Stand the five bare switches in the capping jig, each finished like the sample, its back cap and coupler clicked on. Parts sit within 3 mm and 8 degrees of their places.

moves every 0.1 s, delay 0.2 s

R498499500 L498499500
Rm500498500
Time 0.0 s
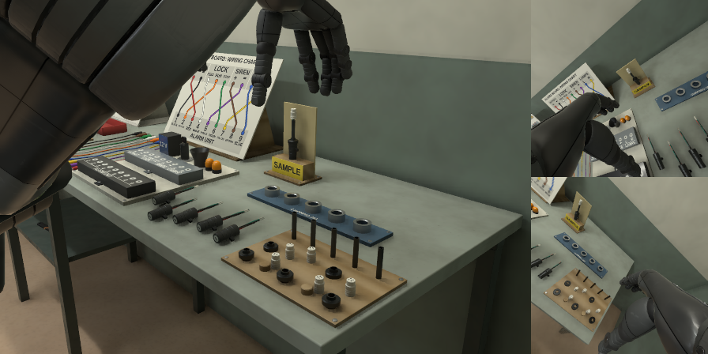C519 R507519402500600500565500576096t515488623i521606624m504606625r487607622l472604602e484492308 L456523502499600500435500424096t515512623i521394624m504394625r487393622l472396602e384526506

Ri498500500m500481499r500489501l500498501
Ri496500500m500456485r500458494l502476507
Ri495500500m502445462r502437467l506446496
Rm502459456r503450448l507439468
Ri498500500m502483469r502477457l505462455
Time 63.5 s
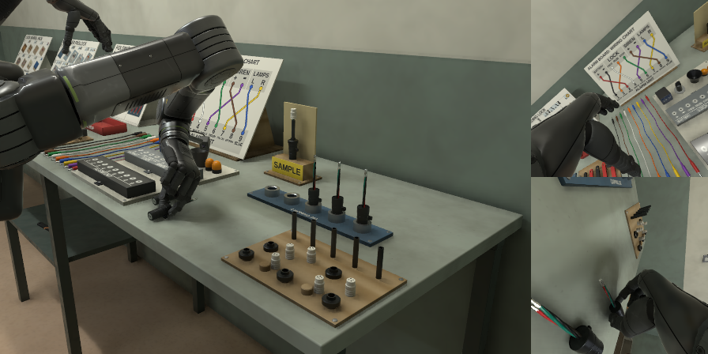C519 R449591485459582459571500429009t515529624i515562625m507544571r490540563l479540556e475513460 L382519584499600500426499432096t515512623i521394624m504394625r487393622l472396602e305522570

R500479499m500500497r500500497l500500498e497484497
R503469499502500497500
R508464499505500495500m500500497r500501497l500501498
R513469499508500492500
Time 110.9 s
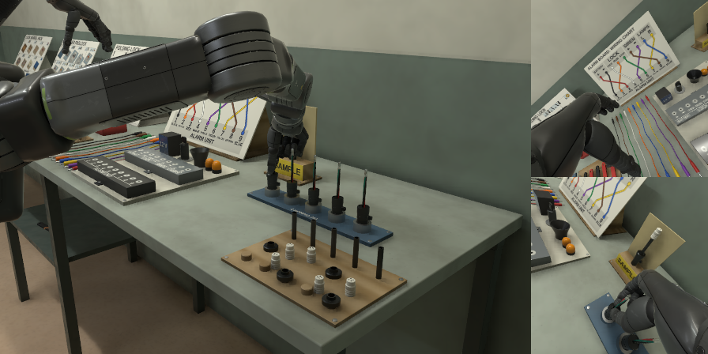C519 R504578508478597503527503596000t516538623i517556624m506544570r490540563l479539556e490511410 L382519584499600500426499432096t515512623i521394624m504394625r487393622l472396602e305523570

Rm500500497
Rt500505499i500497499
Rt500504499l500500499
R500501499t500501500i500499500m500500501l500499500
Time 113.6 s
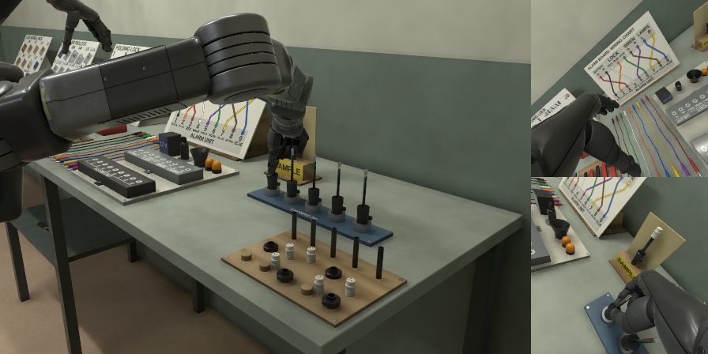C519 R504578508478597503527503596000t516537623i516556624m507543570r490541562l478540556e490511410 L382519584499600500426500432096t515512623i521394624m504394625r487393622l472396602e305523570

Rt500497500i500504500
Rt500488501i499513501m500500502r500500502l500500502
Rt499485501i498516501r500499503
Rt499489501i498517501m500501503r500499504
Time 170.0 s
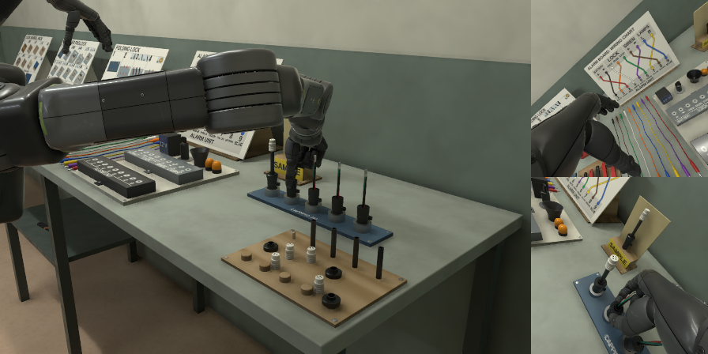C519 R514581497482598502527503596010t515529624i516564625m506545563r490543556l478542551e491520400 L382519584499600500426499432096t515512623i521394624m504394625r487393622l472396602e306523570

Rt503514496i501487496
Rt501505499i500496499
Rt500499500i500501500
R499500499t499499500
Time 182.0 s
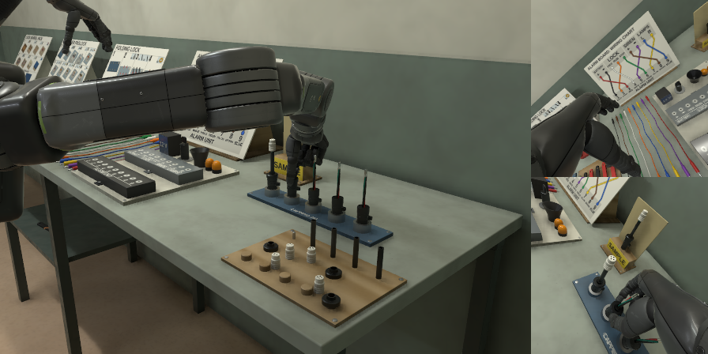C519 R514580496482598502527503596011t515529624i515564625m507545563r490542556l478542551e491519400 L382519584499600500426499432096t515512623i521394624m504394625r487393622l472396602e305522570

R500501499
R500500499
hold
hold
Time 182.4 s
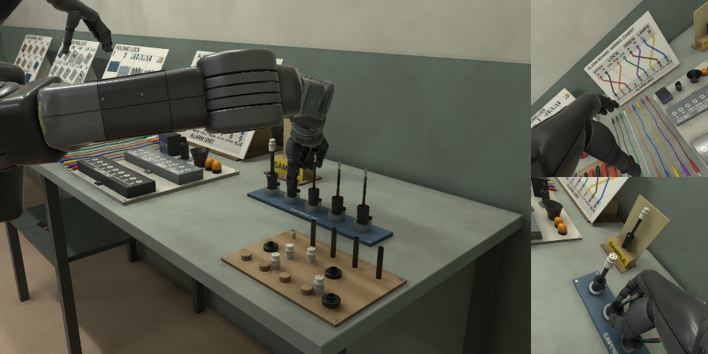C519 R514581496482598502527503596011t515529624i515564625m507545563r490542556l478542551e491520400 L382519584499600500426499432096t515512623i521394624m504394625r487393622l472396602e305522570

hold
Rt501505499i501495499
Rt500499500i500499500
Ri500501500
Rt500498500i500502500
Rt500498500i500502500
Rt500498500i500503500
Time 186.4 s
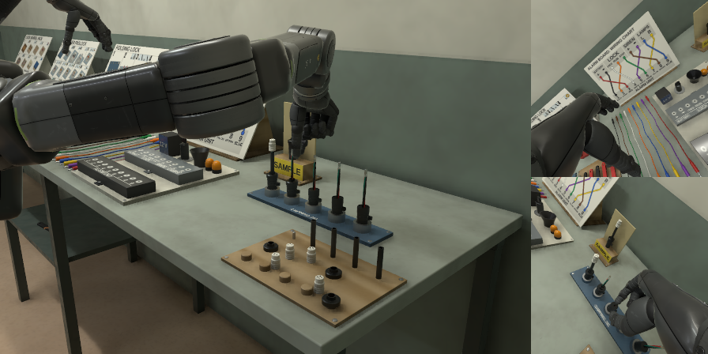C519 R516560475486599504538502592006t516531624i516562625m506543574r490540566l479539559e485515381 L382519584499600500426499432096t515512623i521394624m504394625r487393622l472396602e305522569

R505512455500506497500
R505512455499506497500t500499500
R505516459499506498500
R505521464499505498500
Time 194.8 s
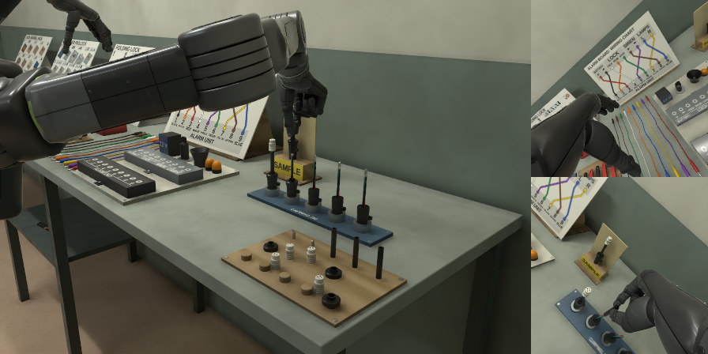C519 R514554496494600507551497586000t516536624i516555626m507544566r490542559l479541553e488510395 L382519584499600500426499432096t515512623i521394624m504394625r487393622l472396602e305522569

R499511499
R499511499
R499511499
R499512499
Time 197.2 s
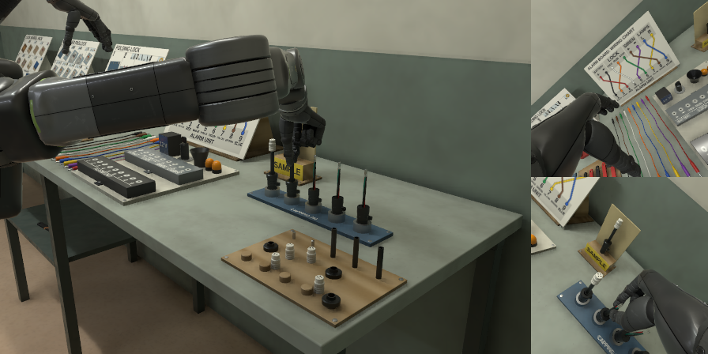C519 R514569496494600507551497586000t516536625i516554626m507544566r490542559l479541553e490516395 L382519584499600500426499432096t515512623i521394624m504394625r487393622l472396602e304522569

Rt500498500i500502500
Rt501498500i500502500
Rt501497500i500503500
Rt500492500i499510500m500500502r500500502l500500502
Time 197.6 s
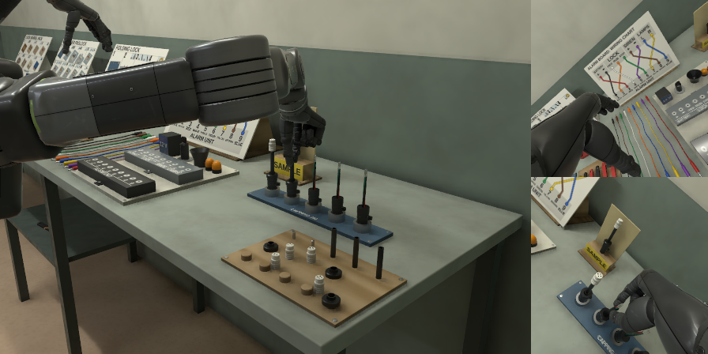C519 R514569496494600507551497586002t515534625i516556626m507544566r490542559l479541553e490516395 L382519584499600500426499432096t515512623i521394624m504394625r487393622l472396602e304522569

Ri499510499m500501504r500498503
Rt499496500r500497504
Rm500500502r500498503l500500502
Rm500500502r500500502
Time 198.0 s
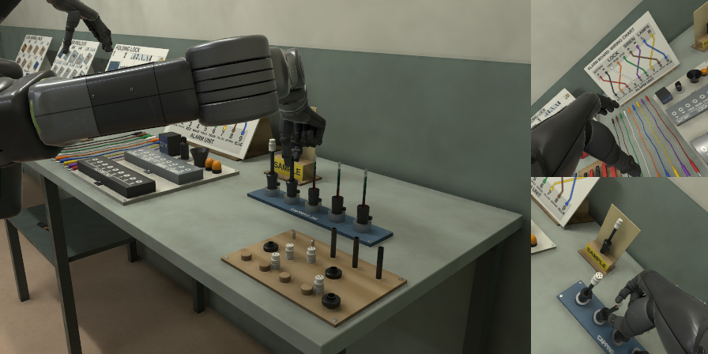C519 R514569496494600507551497586014t516526625i516565625m507545569r490541561l478541555e490516395 L382519584499600500426499432096t515512623i521394624m504394625r487393622l472396602e304522569

Rm500500502r500500502
Rm500500502r500501503l501499503
hold
Rm500500502l500500501
Ri500499500l500499501
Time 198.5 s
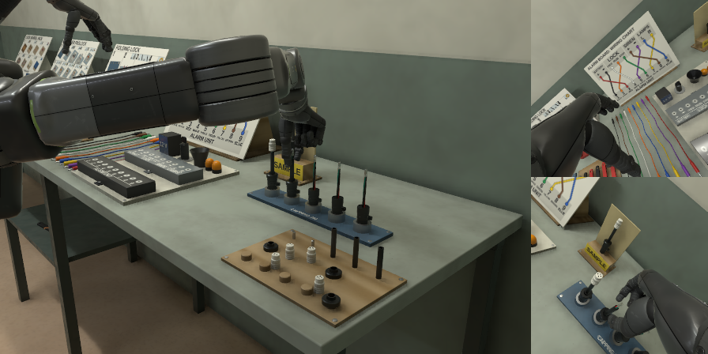C519 R514569496494600507551497586015t515526625i515567625m507545572r490540565l479540558e490516395 L382519584499600500426499432096t515512623i521394624m504394625r487393622l472396602e304522569

R500498499m499499501
R500495499m499499501
R500492499m500499501
R500491499
R500493499
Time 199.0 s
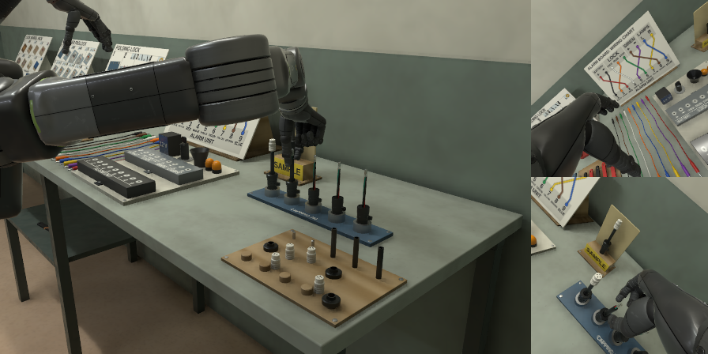C519 R514568496494600507551497586014t515526625i515567625m506544574r490540566l479539560e490515395 L382519584499600500426499432096t515512623i521394624m504394625r487393622l472396602e304522569

hold
hold
hold
R499490500e501502500 Le505505503
R498481497500499500500
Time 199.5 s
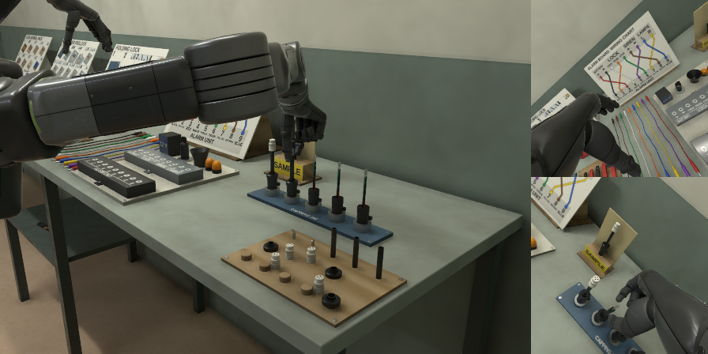C519 R514566496494600507551497586014t515526625i515567625m507543574r490540566l479539560e489515395 L382519584499600500426499432096t515512623i521394624m504394625r487393622l472396602e304522569

R496478484499495498500
R494480469499491496500
R492490457498489495500
R493499453498488495500
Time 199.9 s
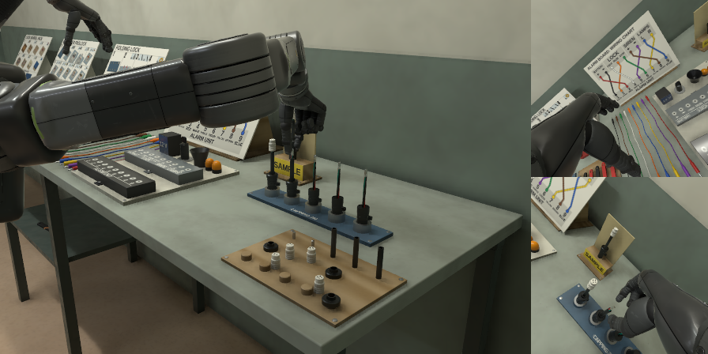C519 R514560494495600506549497587014t515526625i515567625m507543574r490540566l479539560e489515392 L382520584499600500426499432096t515512623i521394624m504394625r487393622l472396602e306523570

R493506454498489496500
R492509455498490497500
R491510455498491497500
R491510454498491497500
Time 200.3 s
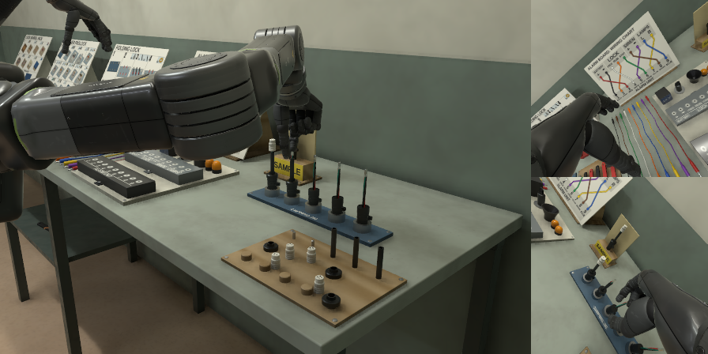C519 R511559476501600504534496594014t515526625i515567625m507543574r490540566l479539560e484520376 L382519584499600500426500432096t515512623i521394624m504394625r487393622l472396602e306523570

R491510454498491496500
R492510454498491496500
R493511454498491497500
R494512453498491497500e471523471
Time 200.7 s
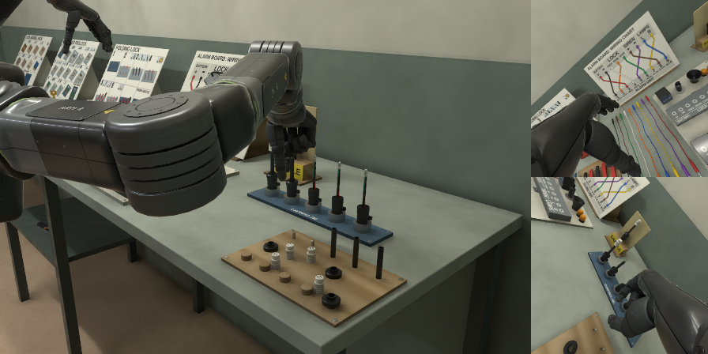C519 R508564457507600502522497598014t515526625i515567625m507543574r490540566l479539560e475529361 L382519584499600500426499432096t515512623i521394624m504394625r487393622l472396602e306523570

R493512453498491497500 Le500499500
R493513455498491497500e468524477
R494520464498493497500
R495531477499495499500
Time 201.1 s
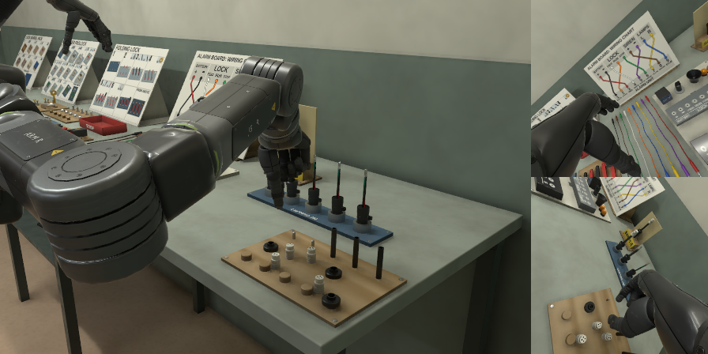C519 R505569438511599501509498600014t515526625i515567625m507543574r490540566l479539560e463537348 L382520584499600500426499432096t515512623i521394624m504394625r487393622l472396602e306523570

R497534489499498500500
R498533497
R499525500e496503498
R500517500
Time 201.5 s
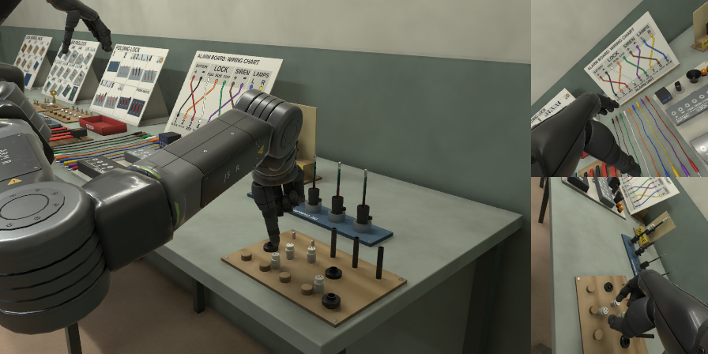C519 R503580427514599500501500600014t515526625i515567625m507543574r490540566l479539560e453543342 L382519583499600500426500432096t515512623i521394624m504394625r487393622l472396602e306523570

R500508500
hold
hold
hold
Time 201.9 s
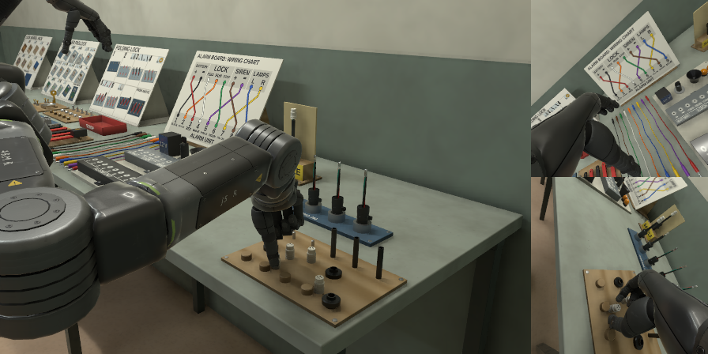C519 R503588427514599500502500600014t515526625i515567625m507543574r490540566l479539560e452544342 L382519584499600500426500432096t515512623i521394624m504394625r487393622l472396602e306523570

hold
hold
R501499501
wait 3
R500499501
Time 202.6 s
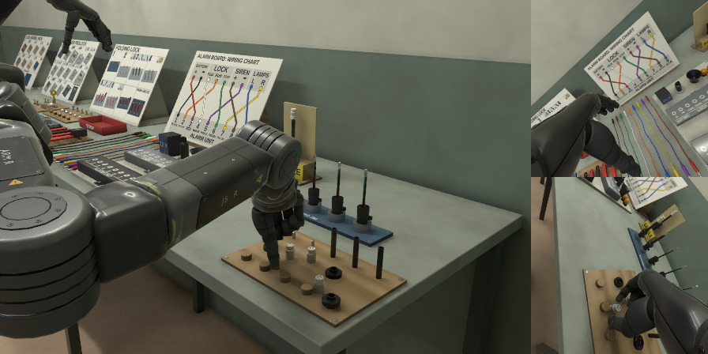C519 R503588427514599500502500600014t515526625i515567625m507543574r490540566l479539560e452544342 L382519584499600500426500432096t515512623i521394624m504394625r487393622l472396602e306523570

R501499501
hold
hold
hold
Rt500506500i500496500
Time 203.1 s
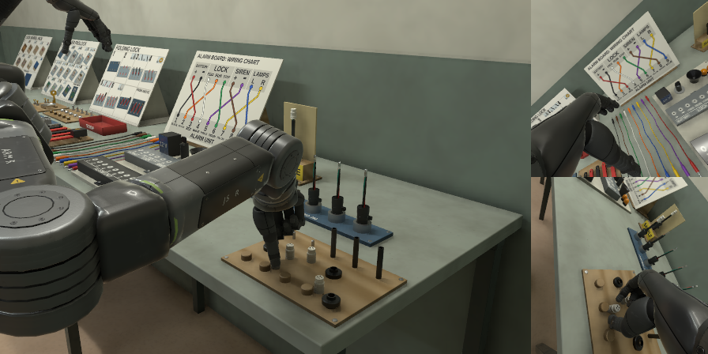C519 R504588428514599500502500600014t515526625i515567625m507543574r490540566l479539560e453544342 L382519584499600500426500432096t515512623i521394624m504394625r487393622l472396602e306523570

hold
Rt500506500i500496500
Rt500505500i500496500
Rt500505500i500496500
Rt499505500i500495500
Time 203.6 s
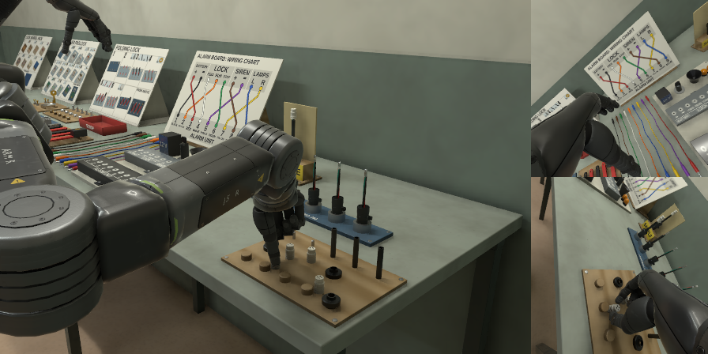C519 R504588428514599500502500600006t515533625i516563625m507543574r490540566l479539560e453544342 L382519584499600500426500432096t515512623i521394624m504394625r487393622l472396602e306523570

Rt500502499i500498499
R500500500t501506498i501494498m500500498r500500498l500500499
Rt502510496i502490496m500500497r500500497l501500497
Rm500500497
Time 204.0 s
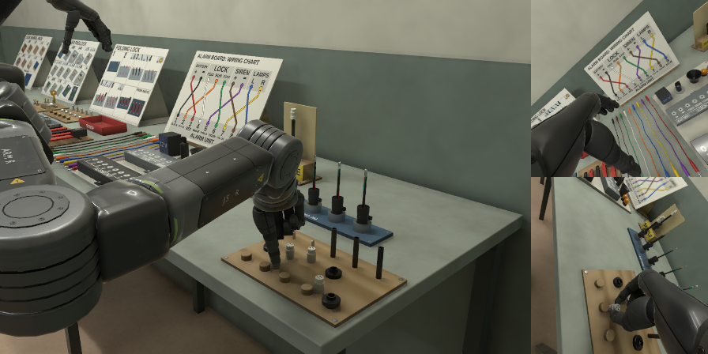C519 R504588428514599500502500600003t515535625i515560625m507543574r490540566l479539560e453544342 L382519584499600500426500432096t515512623i521394624m504394625r487393622l472396602e306523570

Rt501510497m500500497r500500497l501501497
Rm500500497r500500497l500500497
Rm500500497r500500497
Rm500500497r500500497l500500498
hold
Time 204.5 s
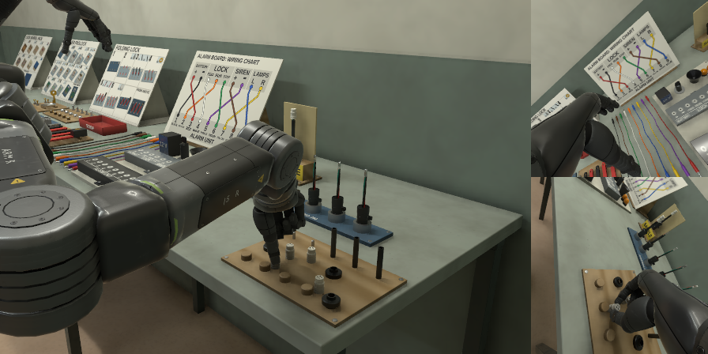C519 R504588428514599500502500600001t516535624i516559625m507544570r490540562l479540555e453544342 L382519584499600500426500432096t515512623i521394624m504394625r487393622l472396602e306523570

R500498500m500500497r500501497l500501498
R500489501
R500478501m500500497l500501498
R499466501r499501499l500501499
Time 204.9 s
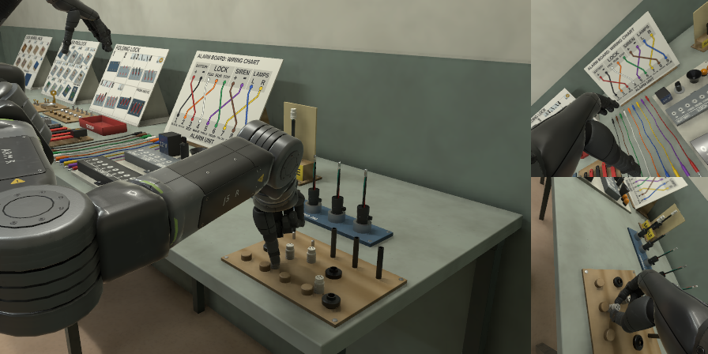C519 R504588427514599500502500600001t516535624i516559625m507544566r491541558l479540553e453544342 L382519584499600500426500432096t515512623i521394624m504394625r487393622l472396602e306523570

R499458502
R501460514500503500500m500501498r499501499l500501499
R503466528500507500500
R505474539499510500500
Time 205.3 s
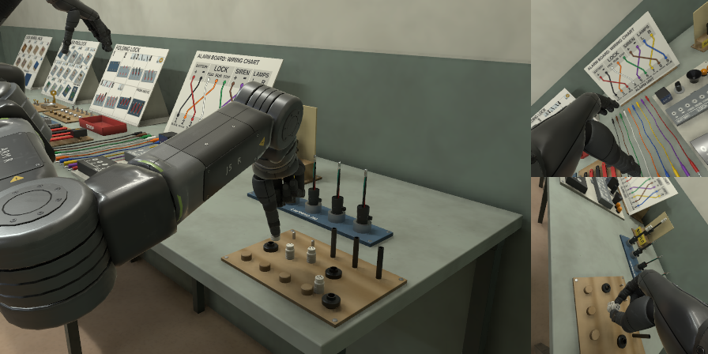C519 R504573428514599500502500600001t516535624i516560625m507544564r490542557l478541551e454543343 L382519584499600500426500432096t515512623i521394624m504394625r487393622l472396602e306523570

R505481543500511500500
R506484545500512500500
R506484545500512500500
R506484545500512500500
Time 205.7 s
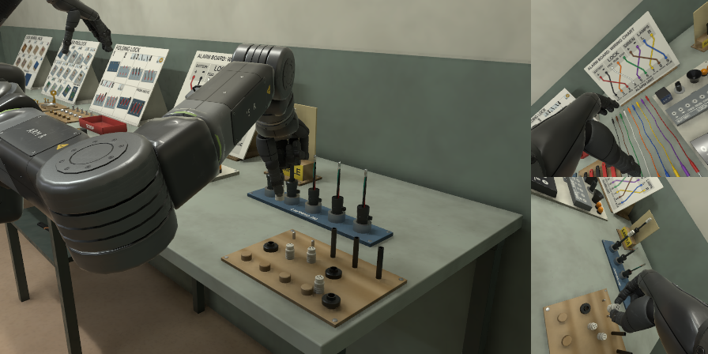C519 R506564444514599498516500599002t516536624i516560625m507545562r490542556l478542551e466535351 L382519584499600500426500432096t515512623i521394624m504394625r487393622l472396602e306523570

R505484544501512499500e524475536
R506484544501512499500
R507483544501512499500
R506485544500512500500e517474543
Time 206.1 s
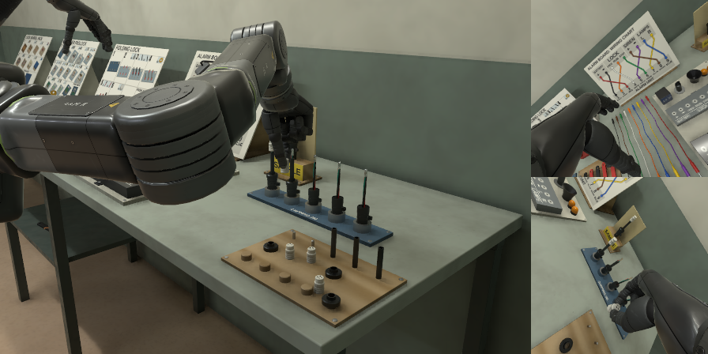C519 R509557462513599495533500594002t516536624i516560625m507545562r490542556l478542551e478525365 L382519584499600500426500432096t515512623i521394624m504394625r487393622l472396602e306523570

R505485544500512500500 Le501501501
R505488544501509499500
R504491545501506499500
R503502538
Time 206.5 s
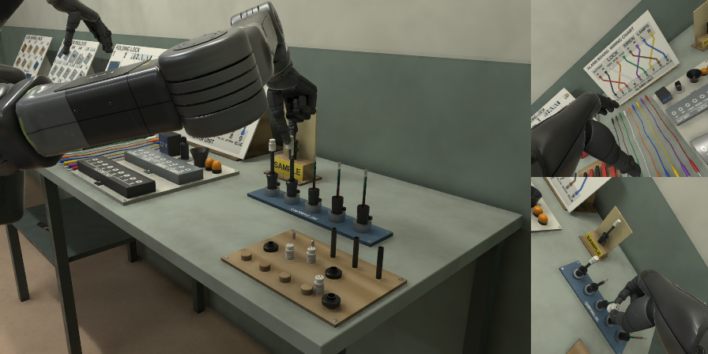C519 R512552481512599493548501588002t516536624i516560625m507545562r490542556l478542551e486514383 L382520584499600500426499432096t515512623i521394624m504394625r487393622l472396602e306523570

R503508530
R503512517
R501512506
R500507499
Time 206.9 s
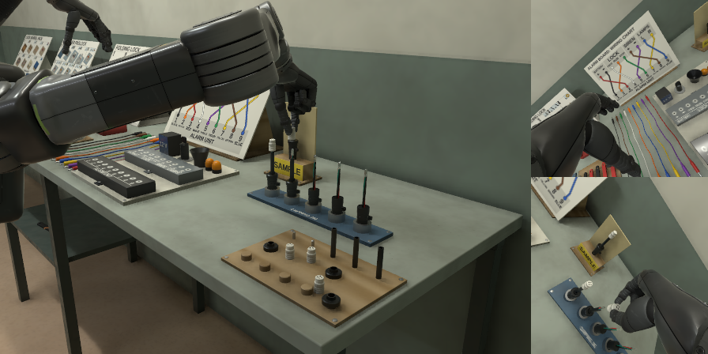C519 R513553496512599492551500586002t516536624i516560625m507545562r490542556l478542551e489509399 L382520584499600500426499432096t515512623i521394624m504394625r487393622l472396602e305523570

hold
hold
hold
hold
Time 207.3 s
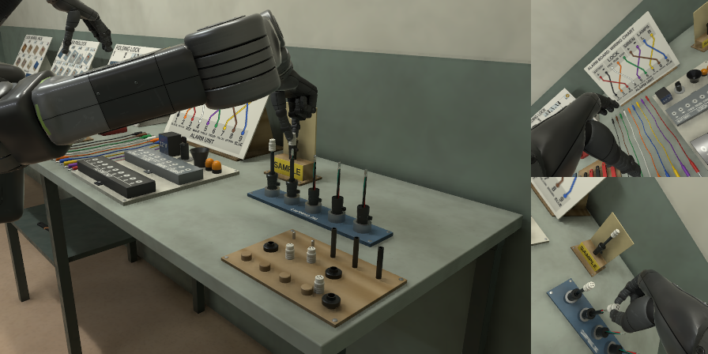C519 R513556497512599493551500586002t516536624i516560625m507545562r490542556l478542551e489511401 L382519584499600500426500432096t515512623i521394624m504394625r487393622l472396602e305523570

hold
hold
R499499498
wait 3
R500500498
R500501498
R500503498
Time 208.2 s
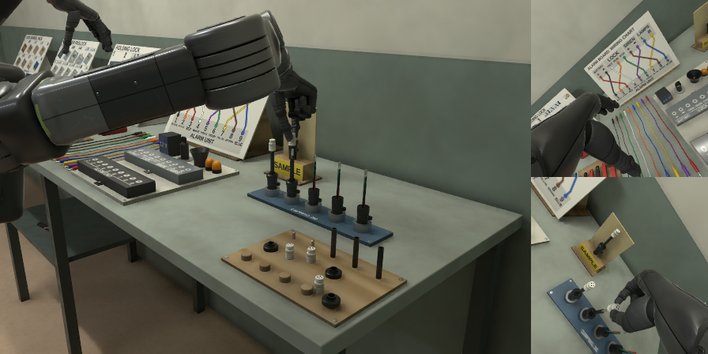C519 R513556496512599493551500586002t516536624i516560625m507545562r490542556l478542551e489511400 L382519584499600500426499432096t515512623i521394624m504394625r487393622l472396602e305523570

R500504498
R500505499
R500505499
R500505499
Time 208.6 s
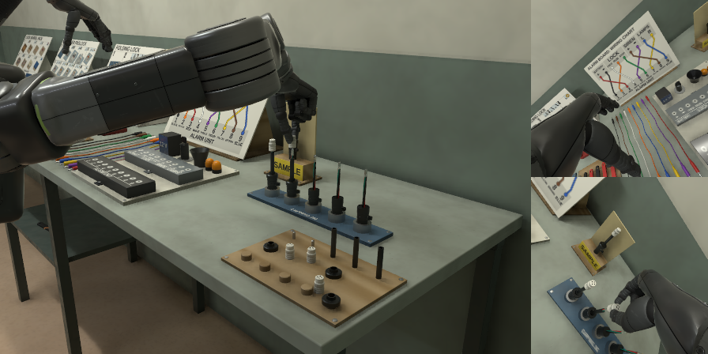C519 R513557496512599493551500586002t516536624i516560625m507545562r490542556l478542551e489511400 L382519584499600500426499432096t515512623i521394624m504394625r487393622l472396602e305523570

R500505499
R500504499
R499503499
R499502499
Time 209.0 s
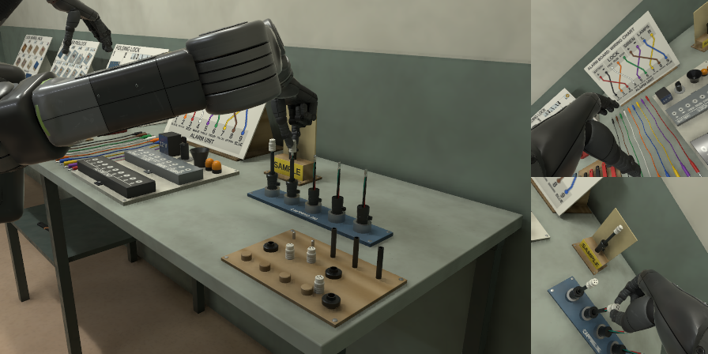C519 R514560496512599493551500586002t516536624i516560625m507545562r490542556l478542551e490512400 L382519584499600500426499432096t515512623i521394624m504394625r487393622l472396602e305523570

hold
hold
hold
Rt502514495i502488496r500501500
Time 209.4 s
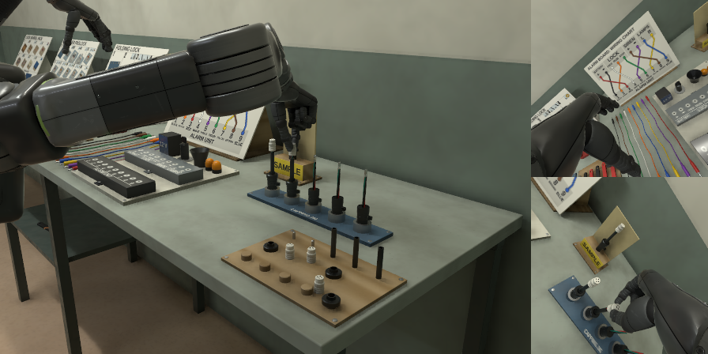C519 R513561496512599493551500586002t516536624i516560625m507545562r490542556l478542551e490513400 L382519584499600500426499432096t515512623i521394624m504394625r487393622l472396602e305523570

hold
R500500499i502487496
hold
R499501499
R499502499
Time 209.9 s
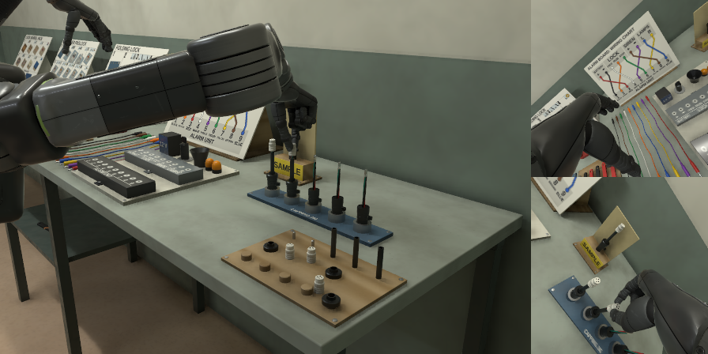C519 R514561496512599493551500586001t516536624i516560625m507545562r490543556l478542551e490513400 L382519584499600500426499432096t515512623i521394624m504394625r487393622l472396602e305523570

R499502499
R500502498
R500503498
hold
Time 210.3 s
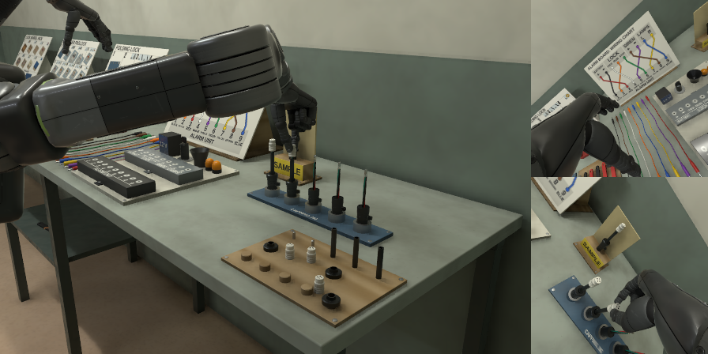C519 R513562496512599493551500586001t516536624i516560625m507545562r490543556l478542551e490513400 L382519584499600500426500432096t515512623i521394624m504394625r487393622l472396602e305523570

R500503499
hold
hold
hold
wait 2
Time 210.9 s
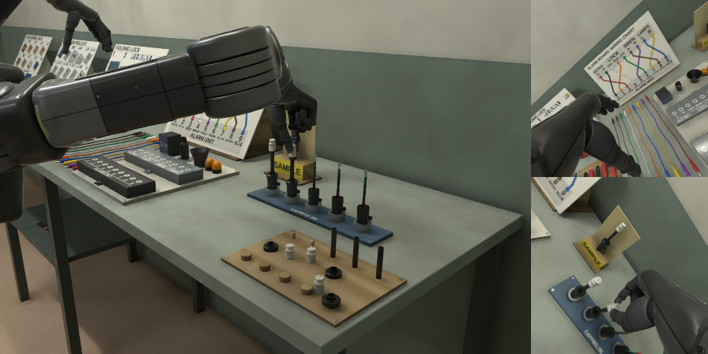C519 R514562496513599493551499586001t516536624i516560625m507545562r490543556l478542551e490514400 L382519584499600500426499432096t515512623i521394624m504394625r487393622l472396602e305523570

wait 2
R499502498
R499500498
R500499498
R500498498
R499497498
R499496499
R500495499
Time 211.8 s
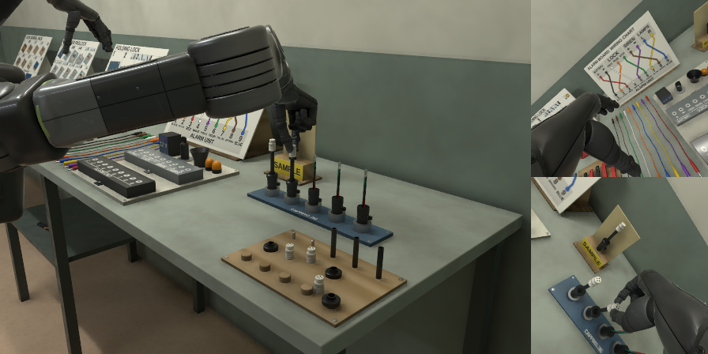C519 R514562496512599493551500586001t516536624i516560625m507545562r490543556l478542551e490514400 L382520584499600500426499432096t515512623i521394624m504394625r487393622l472396602e306523570

hold
R500497499
hold
hold
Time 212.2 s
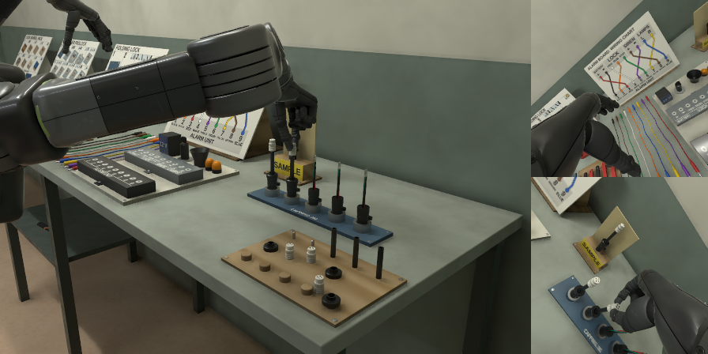C519 R514561496512599493551500586001t516536624i516560625m507545562r490543556l478542551e490513400 L382519584499600500426500432096t515512623i521394624m504394625r487393622l472396602e305523570

R499499499499500500500
hold
hold
hold
R500500499
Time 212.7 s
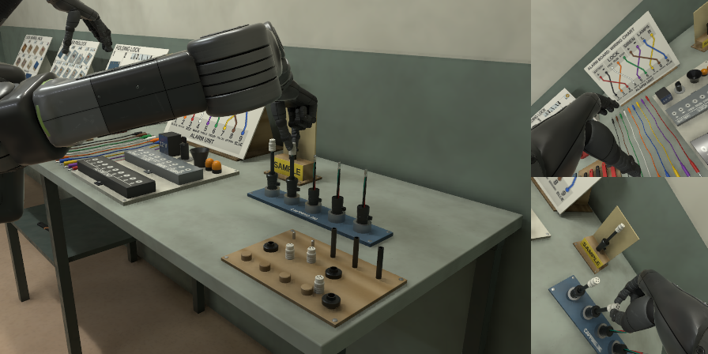C519 R513561496512599492551500586001t516536624i516560625m507545562r490543556l478542551e490513400 L382519584499600500426499432096t515512623i521394624m504394625r487393622l472396602e305523570

R500501499
R500502499
hold
hold
hold
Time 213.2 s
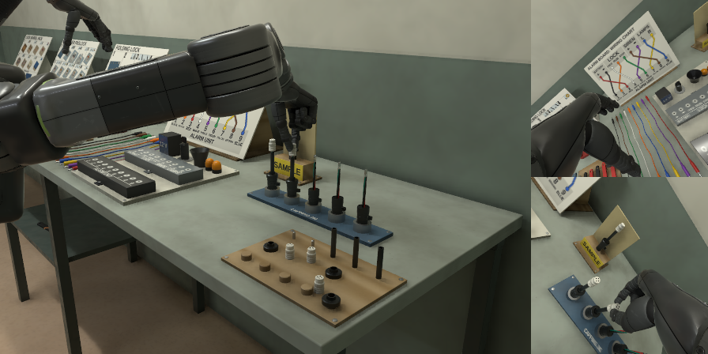C519 R514561496512599492551500586001t516536624i516560625m507545562r490543556l478542551e490513400 L382519584499600500426499432096t515512623i521394624m504394625r487393622l472396602e305523570

Rt501506498i501493498
Rt500501500i500499500
Rt500499500i500501500
Rt500499500i500502500
Rt500498500i500502500
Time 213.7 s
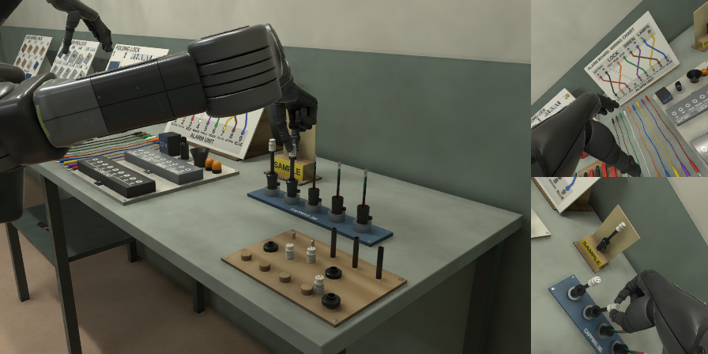C519 R514561496512599492551500586002t516535624i516560626m507545562r490543556l478542551e490513400 L382519584499600500426499432096t515512623i521394624m504394625r487393622l472396602e305523570

Rt500498500i500503500
Rt499491500i499508500m500499504r500499502l500499503
Rt499489500i499509500m500499506r500498506
Rm500500506r500500505l501498506
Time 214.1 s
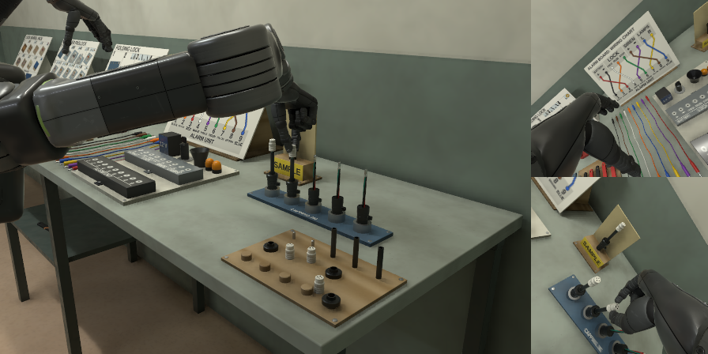C519 R514561496512599492551501586007t516533624i516564626m507545562r490543556l478542551e490513400 L382519584499600500426499432096t515512623i521394624m504394625r487393622l472396602e305523570

Rm499500506r500499503l501499503
Rt500498500m499500506r500500502
Rr500500502l500500502
Rm500500502r500500502
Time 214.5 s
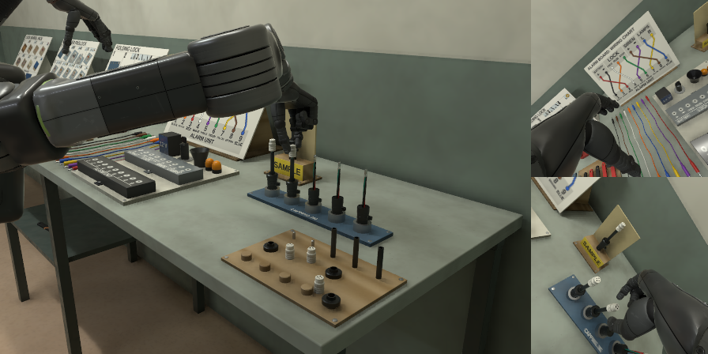C519 R514561496512599492551501586020t515523624i515572626m506544570r490541562l479540556e490513400 L382519584499600500426499432096t515512623i521394624m504394625r487393622l472396602e305523570

Rm500500501r500500502
Rr500500502l500500502
Rm500500501r500500502
Rr500499501
R500496499r500499501
R500493499
R499490499
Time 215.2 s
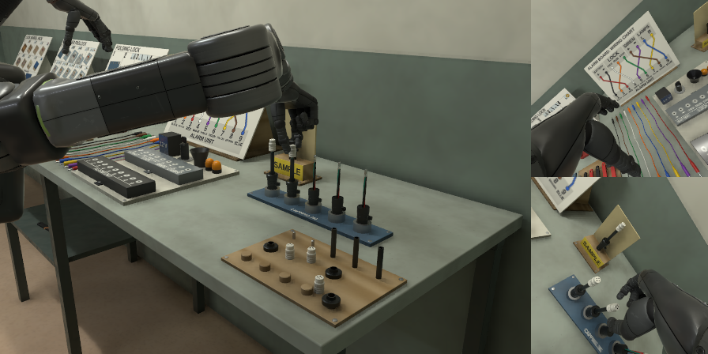C519 R514561496512599492551501586021t515522624i515572626m506543574r490541566l478539559e490513400 L382519584499600500426499432096t515512623i521394624m504394625r487393622l472396602e305523570

R499490499
R500491500
R500493500
R499495499
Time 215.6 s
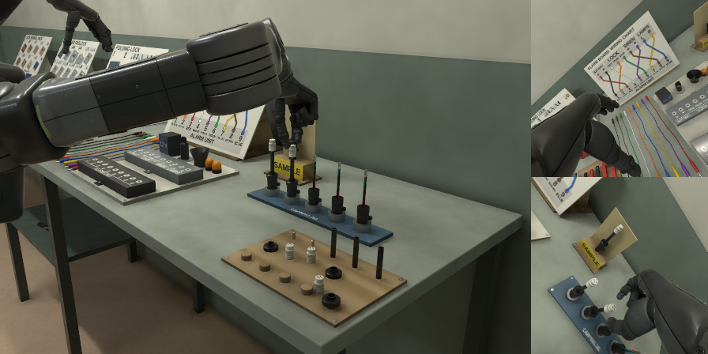C519 R514559496512599492551501586021t515522624i515572626m506543574r490540566l478540559e490512400 L382519584499600500426499432096t515512623i521394624m504394625r487393622l472396602e305523570

hold
hold
R500499499
hold
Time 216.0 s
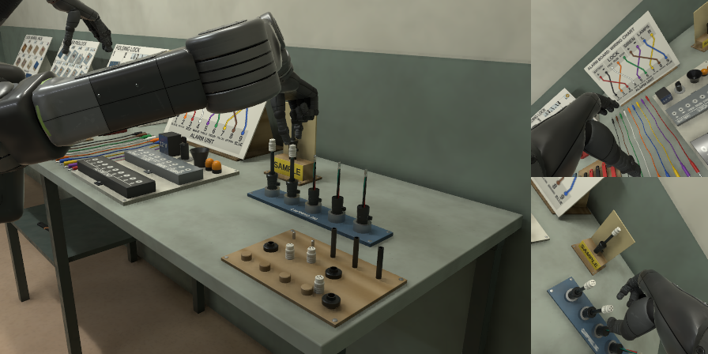C519 R514557496512599492551501586021t515522624i515572626m506543574r490540566l478540559e490512400 L382519584499600500426499432096t515512623i521394624m504394625r487393622l472396602e305523570

hold
R499490498
R498483494501499501500
R496484478502497503500e496500477
R494493462503495506500
R493501454504494508500
